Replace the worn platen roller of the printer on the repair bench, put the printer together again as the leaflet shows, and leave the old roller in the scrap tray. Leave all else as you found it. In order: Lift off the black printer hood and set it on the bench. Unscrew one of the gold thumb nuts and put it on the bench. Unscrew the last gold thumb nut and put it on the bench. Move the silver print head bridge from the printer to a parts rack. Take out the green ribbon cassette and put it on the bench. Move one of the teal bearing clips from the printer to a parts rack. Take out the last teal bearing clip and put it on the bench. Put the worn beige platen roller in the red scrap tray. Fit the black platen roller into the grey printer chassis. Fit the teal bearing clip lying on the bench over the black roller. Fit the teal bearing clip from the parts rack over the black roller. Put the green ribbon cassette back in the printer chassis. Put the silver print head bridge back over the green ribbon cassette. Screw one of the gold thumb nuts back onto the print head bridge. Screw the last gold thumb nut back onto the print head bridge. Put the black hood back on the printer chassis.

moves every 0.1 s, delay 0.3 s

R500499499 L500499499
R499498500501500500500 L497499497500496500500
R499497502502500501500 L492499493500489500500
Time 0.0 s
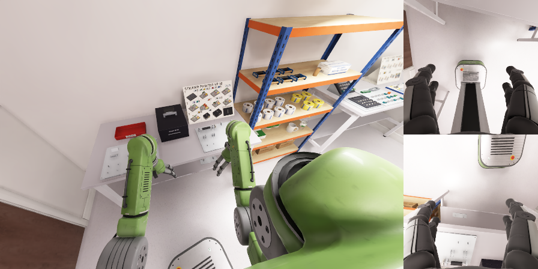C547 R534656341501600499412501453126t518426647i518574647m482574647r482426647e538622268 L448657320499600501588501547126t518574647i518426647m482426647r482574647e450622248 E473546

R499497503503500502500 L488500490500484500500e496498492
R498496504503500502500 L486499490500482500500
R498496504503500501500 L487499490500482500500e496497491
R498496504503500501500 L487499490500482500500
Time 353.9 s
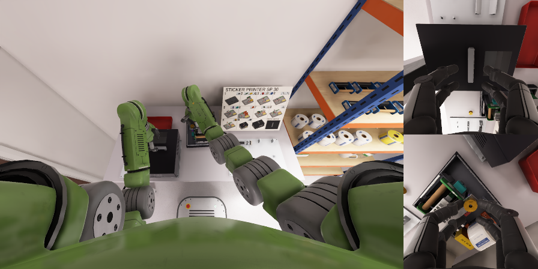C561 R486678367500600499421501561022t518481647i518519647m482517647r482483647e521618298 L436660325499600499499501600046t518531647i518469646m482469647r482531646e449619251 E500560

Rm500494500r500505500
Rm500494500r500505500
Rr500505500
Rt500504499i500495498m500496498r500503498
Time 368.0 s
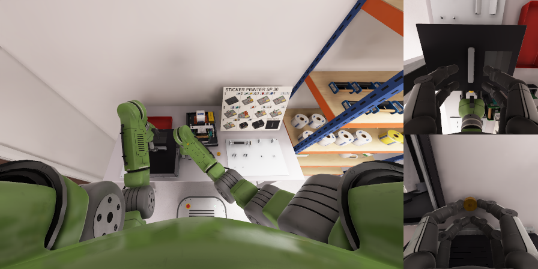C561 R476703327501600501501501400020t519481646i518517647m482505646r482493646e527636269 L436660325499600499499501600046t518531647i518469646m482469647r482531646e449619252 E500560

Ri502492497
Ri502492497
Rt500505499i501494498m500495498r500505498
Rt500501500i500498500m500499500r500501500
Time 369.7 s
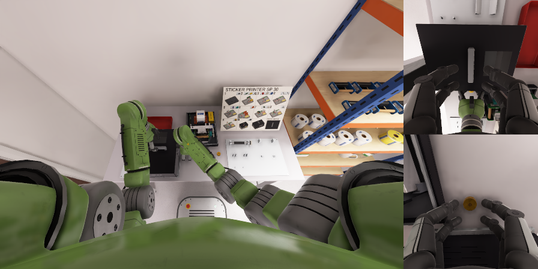C561 R477703327501600501502501400040t519472647i518528647m482527647r482474646e527636268 L436660325499600499499501600046t518531647i518469646m482469647r482531646e449619252 E500560

Rr500497501
hold
Rr500498500
hold
R501496500t500497500i500503500m500503500r500495500
R501484500t500492500i500508500m500509500r500489500
R502472501t500487500i500513500m500514500r500482499
R505467503t500489500i500512500r500486499
R509467506r500494500
R510468509r500500501
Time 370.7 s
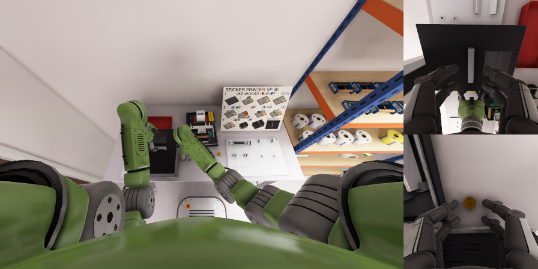C561 R477700327501600501502501400045t519469647i518531647m482531647r482468647e527636268 L436660325499600499499501600046t518531647i518469646m482469647r482531646e449619252 E500560

R510468510r500502500
R510468510
R511469510
R513474514
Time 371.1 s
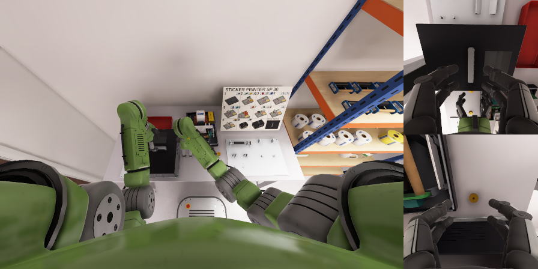C561 R479687329501600502502502400067t519458647i518542647m482541647r482456647e528634269 L436660325499600499499501600046t518531647i518469646m482469647r482531646e449619252 E500560

R516481519499499500500
R517488523500498500500
R519492526500497500500
R520493527
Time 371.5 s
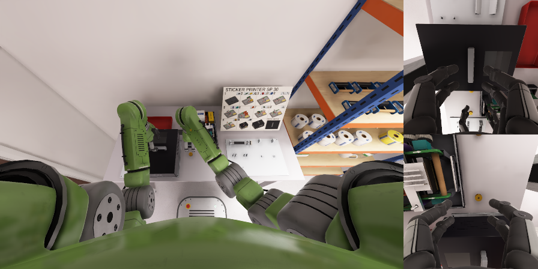C561 R483675335501600501501501400068t519458647i518542647m482542647r482458646e528630273 L436660325499600499499501600046t518531647i518469646m482469647r482531646e449619252 E500560

R520491527500498500500
R520492527501497500500
R519495528
R515505528
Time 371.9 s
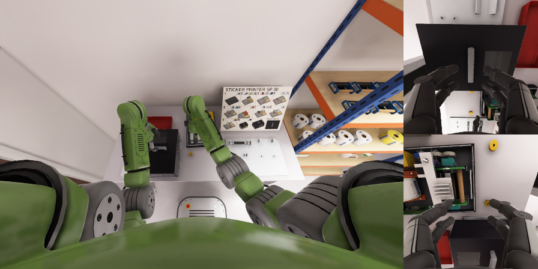C561 R491671345500600500505500400068t519458647i518542647m482542647r482458646e528626280 L436660325499600499499501600046t518531647i518469646m482469647r482531646e449619252 E500560

R511511526
R506509516
R502503505501500500500
hold
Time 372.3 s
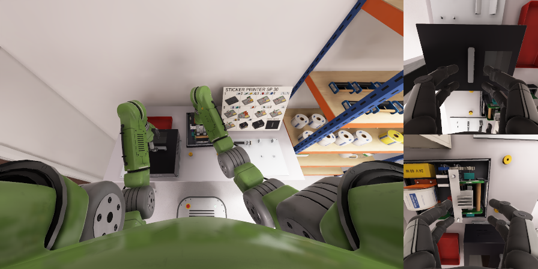C561 R498670357500600501507501400068t519458647i518542647m482542647r482458646e529622288 L436660325499600499499501600046t518531647i518469646m482469647r482531646e449619251 E500560

hold
hold
hold
R501501499
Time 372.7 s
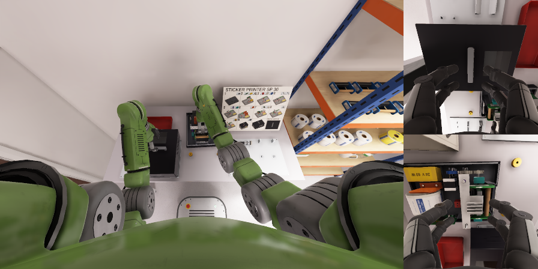C561 R499672361501600501508501400068t519458647i518542647m482542647r482458646e529621290 L436660325499600499499501600046t518531647i518469646m482469647r482531646e449619251 E500560

R501503499
R501505499
R500505498
R500505498
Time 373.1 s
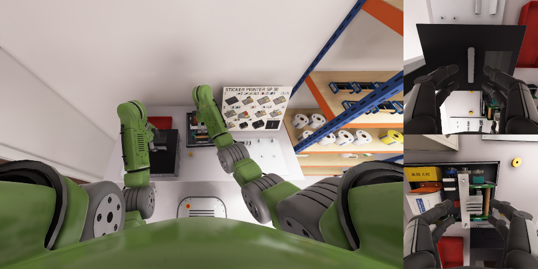C561 R499673361501600501508501400068t519458647i518542647m482542647r482458646e529621291 L436660325499600499499501600046t518531647i518469646m482469647r482531646e449619251 E500560

R500505498
R501505498
R501505498
R500505498
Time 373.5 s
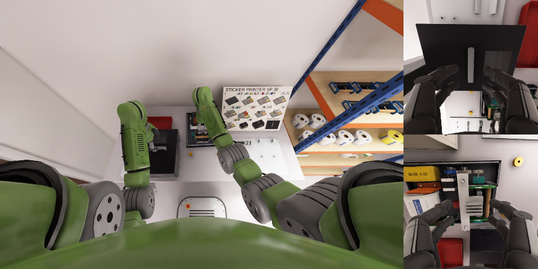C561 R499675361501600501508501400068t519458647i518542647m482542647r482458646e529622290 L436660325499600499499501600046t518531647i518469646m482469647r482531646e449619251 E500560

R500505498
R501504498
R501504498
R501505498
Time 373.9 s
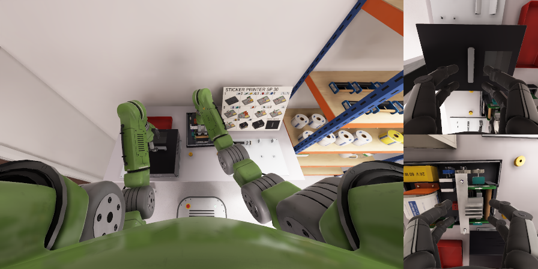C561 R499677361500600501508501400068t519458647i518542647m482542647r482458646e529623290 L436660325499600499499501600046t518531647i518469646m482469647r482531646e449619251 E500560

R500505499
R500505499500500499500
R500505498
R500504498500500500500
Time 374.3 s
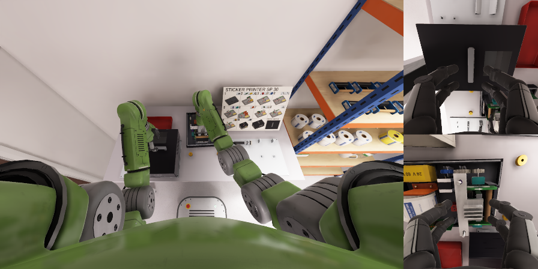C561 R499679360501600501508501400068t519458647i518542647m482542647r482458646e529624289 L436660325499600499499501600046t518531647i518469646m482469647r482531646e449619251 E500560

hold
hold
hold
R502500499
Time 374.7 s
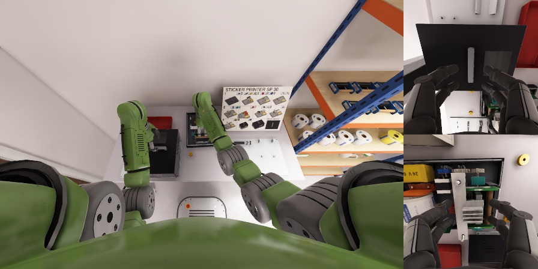C561 R498682360501600501508501400068t519458647i518542647m482542647r482458646e529624289 L436660325499600499499501600046t518531647i518469646m482469647r482531646e449619251 E500560

hold
R501501499
R501501500
hold
hold
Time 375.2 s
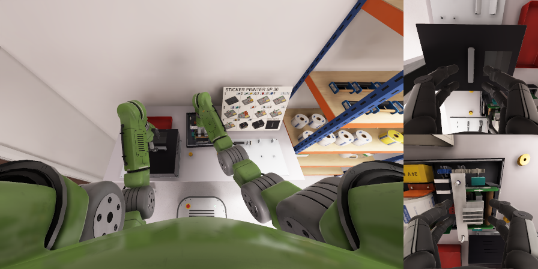C561 R499682360501600501508501400068t519458647i518542647m482542647r482458646e529624289 L436660325499600499499501600046t518531647i518469646m482469647r482531646e449619251 E500560

hold
Rt500505500i500495500m500495500r500505500
hold
Rt500505500i500495500m500495500r500505500
Rt500505500i500495500m500495500r500505500
Rt500505500i500495500m500495500r500505500
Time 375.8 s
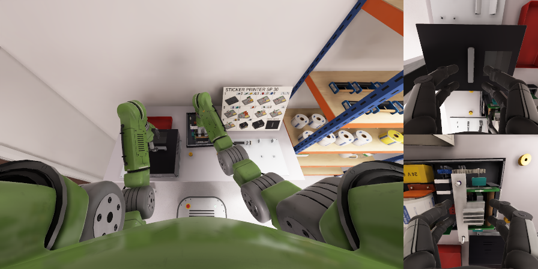C561 R499683361501600501508501400066t519459647i518541647m482541647r482459646e529624289 L436660325499600499499501600046t518531647i518469646m482469647r482531646e449619251 E500560

Rt500502500i500495500m500495500r500505500
Rt500500499i500495500m500495500r500499500
Ri500494500m500499500r500499500
Rt500507499i500492499m500493499r500509499
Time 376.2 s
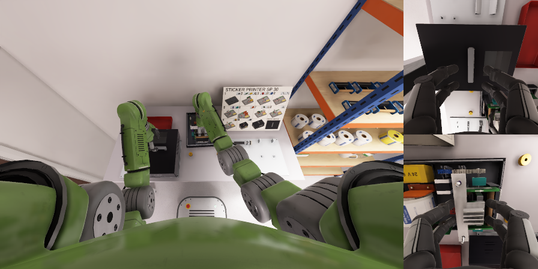C561 R499683361501600501508501400054t519465647i518535647m482535647r482464646e529624289 L436660325499600499499501600046t518531647i518469646m482469647r482531646e449619251 E500560

Rt500518496i500480494m500479494r500525494
Rt500527492i500468488m500467488r500537488
Rt500528491i500465486m500465486r500538486
Ri500465486
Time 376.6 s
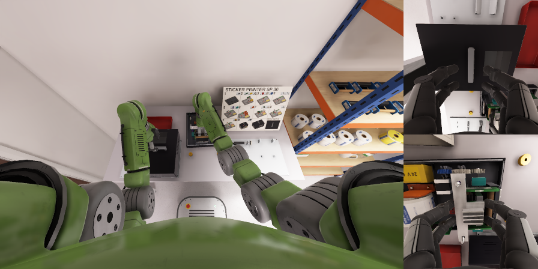C561 R499683360501600501508501400051t519465647i518531647m482532647r482464647e529624289 L436660325499600499499501600046t518531647i518469646m482469647r482531646e449619251 E500560

hold
hold
hold
hold
hold
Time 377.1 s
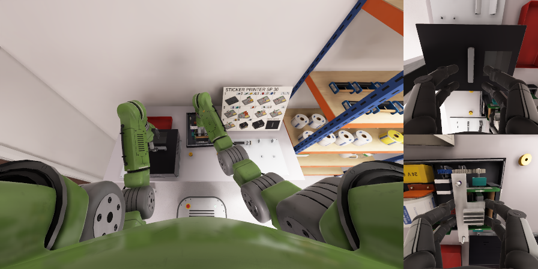C561 R499683360501600501508501400047t519467646i518531647m482531646r482467646e529624289 L436660325499600499499501600046t518531647i518469646m482469647r482531646e449619251 E500560

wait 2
R500498498
R500496498
R501495499
R501494499
R501494499
R500494499
R500495499
R500495499
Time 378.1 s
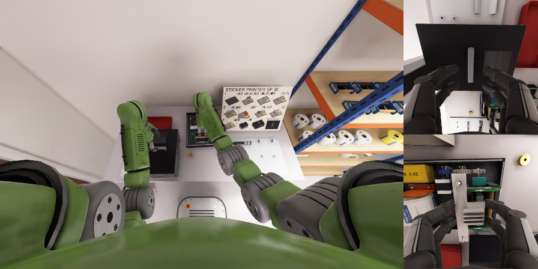C561 R499682360501600501508501400047t519467646i518531646m482531646r482467646e529624289 L436660325499600499499501600046t518531647i518469646m482469647r482531646e449619251 E500560

R501495499
R501495499
R501496499
R501496499
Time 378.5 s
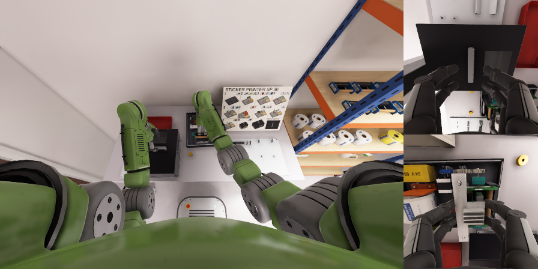C561 R499680361501600501508501400047t519467646i518531646m482531646r482467646e529624290 L436660325499600499499501600046t518531647i518469646m482469647r482531646e449619251 E500560

R501495499
R501494499
R500495499
hold
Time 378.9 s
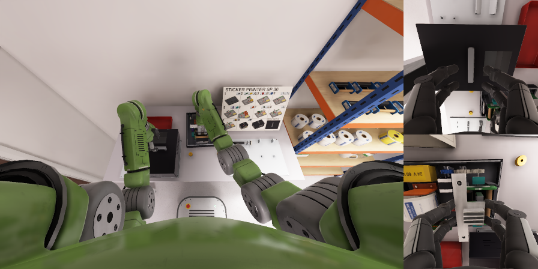C561 R499679361501600501508501400047t519467646i518531646m482531646r482467646e529623290 L436660325499600499499501600046t518531647i518469646m482469647r482531646e449619251 E500560

hold
hold
R501483498
R503470498
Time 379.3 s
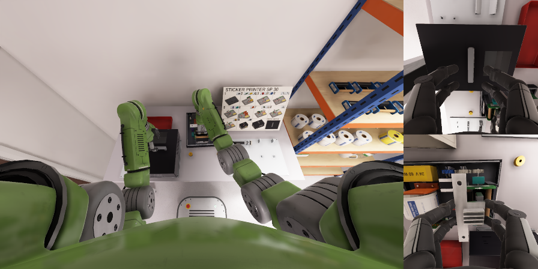C561 R499677361501600501508501400047t519467646i518531646m482531646r482467646e529623290 L436660325499600499499501600046t518531647i518469646m482469647r482531646e449619251 E500560

R514473496
R527487492500501500500
R535496490
R538498490
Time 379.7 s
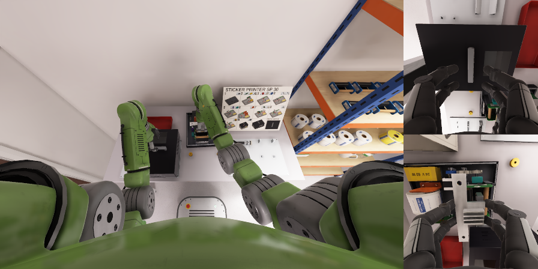C561 R499670360501600501508501400047t519467646i518531646m482531646r482467646e529621290 L436660325499600499499501600046t518531647i518469646m482469647r482531646e449619251 E500560

R538498491499501500500
R537497492
R536498492
R535499491500501499500
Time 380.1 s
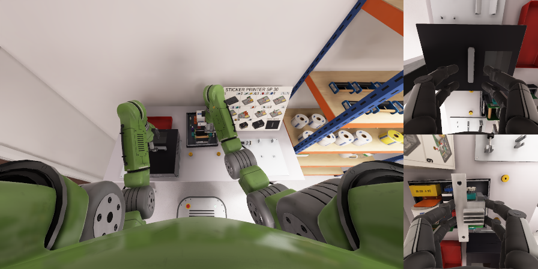C561 R513668357500600501507501400047t519467646i518531646m482531646r482467646e535623286 L436660325499600499499501600046t518531647i518469646m482469647r482531646e449619251 E500560

R535500492
R536501494
R536503495
R536504495
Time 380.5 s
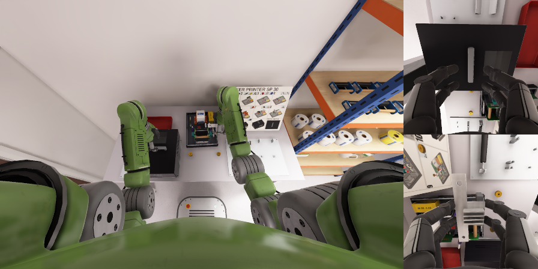C561 R528668354501600501505501400047t519467646i518531646m482531646r482467646e541625281 L436660325499600499499501600046t518531647i518469646m482469647r482531646e449619251 E500560

R536504495500501500500
R536502495
R535502495
R534503495
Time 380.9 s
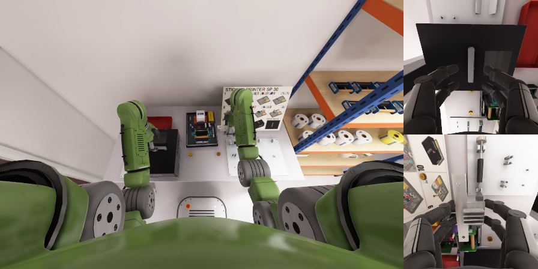C561 R542669353501600501505501400047t519467646i518531646m482531646r482467646e547626278 L436660325499600499499501600046t518531647i518469646m482469647r482531646e449619251 E500560

R534504495500501499500
R534504494
R535504495
R536504495
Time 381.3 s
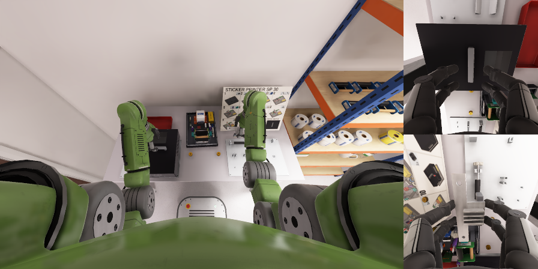C561 R557671351500600501504501400047t519467646i518531646m482531646r482467646e551627276 L436660325499600499499501600046t518531647i518469646m482469647r482531646e449619251 E500560

R536502495500501500500
R536502494
R536502494
R536502495
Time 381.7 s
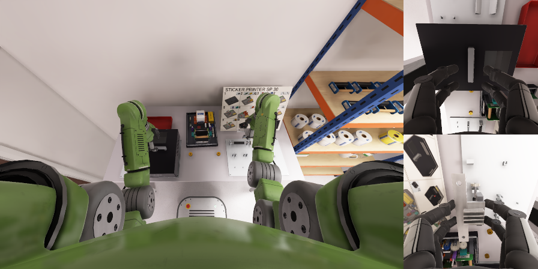C561 R571673350501600501503501400047t519467646i518531646m482531646r482467646e556627276 L436660325499600499499501600046t518531647i518469646m482469647r482531646e449619251 E500560

R535501495500501499500
R535502496
R533508496
R530515496
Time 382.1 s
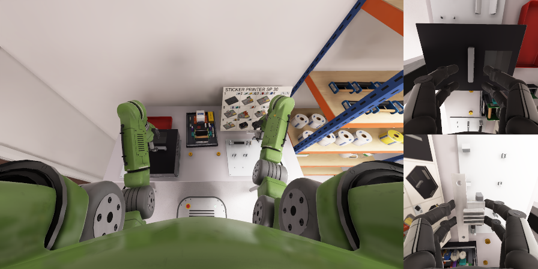C561 R586674348500600501502501400047t519467646i518531646m482531646r482467646e561627276 L436660325499600499499501600046t518531647i518469646m482469647r482531646e449619251 E500560

R528520497
R526522499
R518526499
R509528499
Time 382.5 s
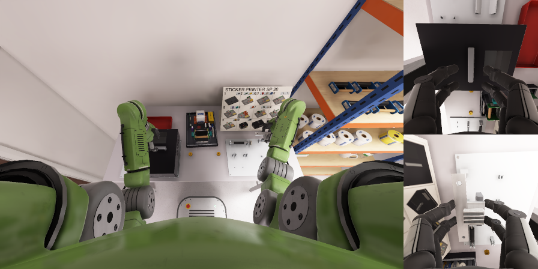C561 R600679347501600501502501400047t519467646i518531646m482531646r482467646e566626278 L436660325499600499499501600046t518531647i518469646m482469647r482531646e448619251 E500560

R502519499
R500506499
hold
hold
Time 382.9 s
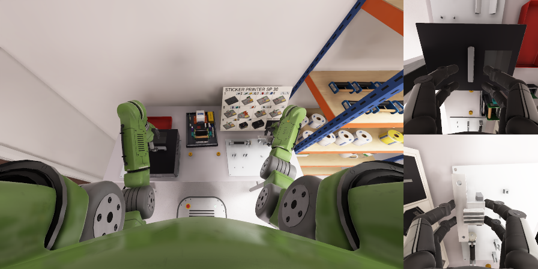C561 R607690347501600500502500400047t519467646i518531646m482531646r482467646e569628280 L435660325499600499499501600046t518531647i518469646m482469647r482531646e448619251 E500560

hold
hold
R498499500
Rt500526493i500464486r500537486
hold
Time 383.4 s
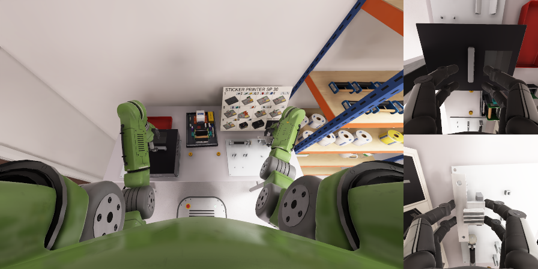C561 R607691347501600501501501400047t519467646i518531646m482531646r482467646e570628279 L436660325499600499499501600046t518531647i518469646m482469647r482531646e449619251 E500560

R499498499
hold
hold
R499499499
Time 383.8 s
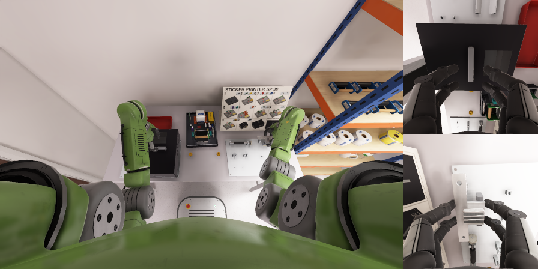C561 R606691347501600501501501400047t519467647i518531647m482531646r482467646e569628279 L436660325499600499499501600046t518531647i518469646m482469647r482531646e448619251 E500560

R499501499
R499502498
R499502498
R500502498
R500502498
R500502498
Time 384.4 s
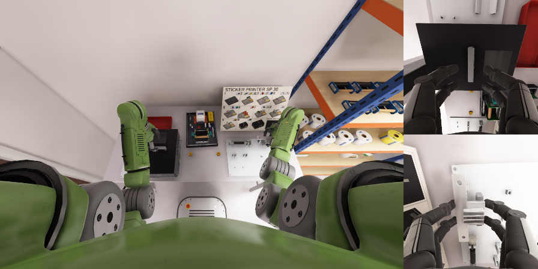C561 R606692347501600501502501400047t519467647i518531647m482531646r482467646e569629279 L436660325499600499499501600046t518531647i518469646m482469647r482531646e448619251 E500560

R499502498
R499502498
R499502499
R500503500
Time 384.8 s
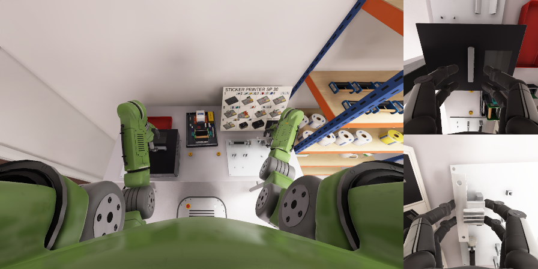C561 R606693347501600501502501400047t519467647i518531647m482531646r482467646e569629279 L436660325499600499499501600046t518531647i518469646m482469647r482531646e448619251 E500560

R500503500
R500503499
R499503498
R499502498
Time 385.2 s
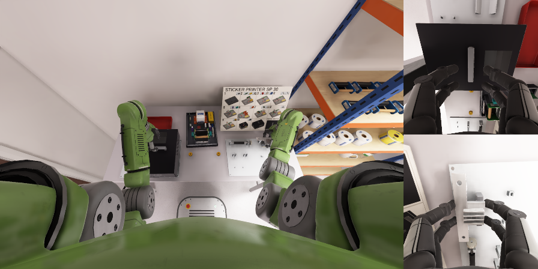C561 R606695347501600501501501400047t519467647i518531647m482531646r482467646e569629279 L436660325499600499499501600046t518531647i518469646m482469647r482531646e448619251 E500560

R499498499
hold
R500499499
hold
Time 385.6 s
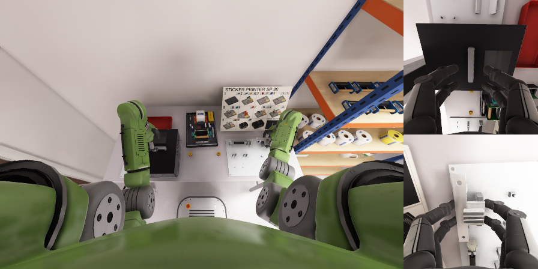C561 R607696347501600501501501400047t519467647i518531646m482531646r482467646e569629279 L436660325499600499499501600046t518531647i518469646m482469647r482531646e449619251 E500560

hold
hold
Rt500522494i500469489m500470490r500532489
Rt500509498i500486497m500487497r500514497
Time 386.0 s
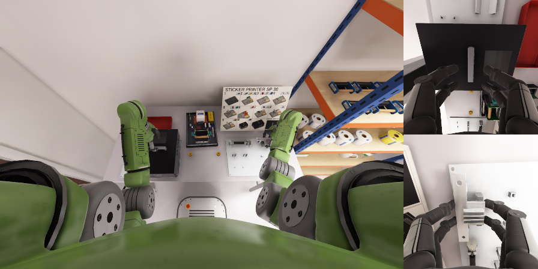C561 R607696347501600501501501400047t519467647i518531647m482531646r482467646e569629279 L436660325499600499499501600046t518531647i518469646m482469647r482531646e448619251 E500560

Rt500499500i500500501m500500501r500500501
Rt500499500i500501500m500501500r500499500
Rt500499500i500501500m500501500r500499500
Rt500499500i500502500m500501500r500499500
Rt500496500i500504500m500504500r500496500
Rt500491500i500510500m500510500r500491500
Rt500494500i500508500m500509500r500493500
Rr500497500
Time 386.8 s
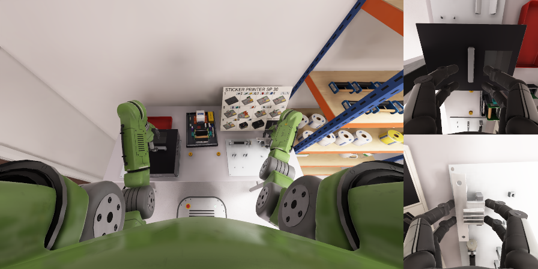C561 R607696347501600501501501400054t519464647i518534647m482533647r482464647e569629279 L436660325499600499499501600046t518531647i518469646m482469647r482531646e448619251 E500560

Rm500502500
hold
hold
hold
hold
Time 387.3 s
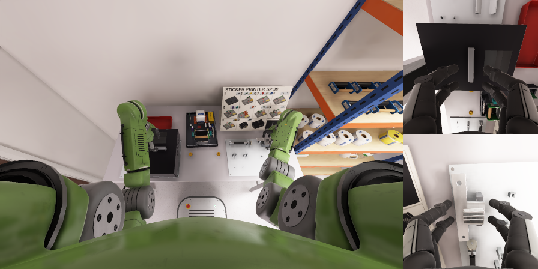C561 R607696347501600501501501400068t519458647i518542647m482542647r482457647e569629279 L436660325499600499499501600046t518531647i518469646m482469647r482531646e448619251 E500560

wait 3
R499489498
R499479498
R500474499500500500500
R498474499
R493477498
R487479499
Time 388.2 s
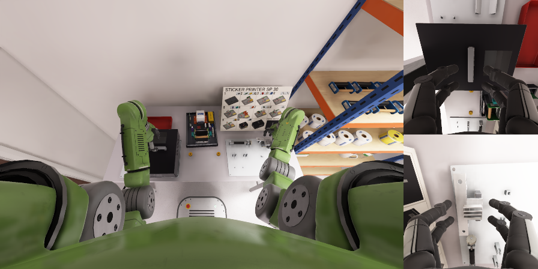C561 R606690347501600501501501400069t519458647i518542647m482542647r482457647e569629279 L436660325499600499499501600046t518531647i518469646m482469647r482531646e448619251 E500560

R484480499
R484481499
R490488498
hold
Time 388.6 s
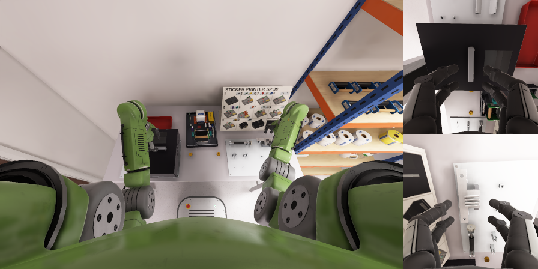C561 R603681347501600501501501400069t519458647i518542647m482542647r482457647e568627278 L436660325499600499499501600046t518531647i518469646m482469647r482531646e448619252 E500560

R499499499
hold
R497499500t500497500i500503500m500503500r500497500
R482497501t500494500i500507500m500507500r500494500
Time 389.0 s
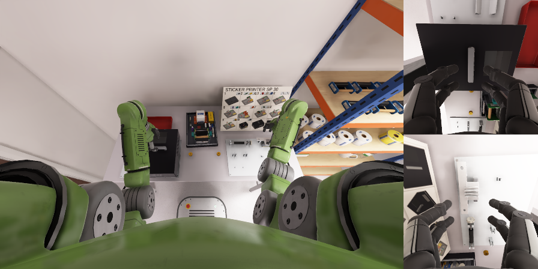C561 R600677346501600501501501400069t519458647i518542647m482542647r482457647e567626278 L436660325499600499499501600046t518531647i518469646m482469647r482531646e449619252 E500560

R464495503m500506500
R455494504
R454494503
R455495503
